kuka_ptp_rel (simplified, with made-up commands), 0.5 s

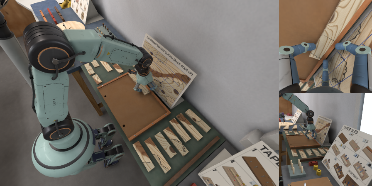R joints -7 7 109 -1 45 -1, 444 54 33, 12 3 -99, 98 15 12, 58, tips 0 -37 138, 32 18 138, -33 19 139. Torso joints 139. Base. Camera 208 -352 693, 23 49 -84, 90 -44 0

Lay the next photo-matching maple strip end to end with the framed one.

PTP_REL {A1 0.88, A2 -1.44, A3 -0.37, A4 0.29, A5 2.36, A6 -1.06}
GRIP(58.6)
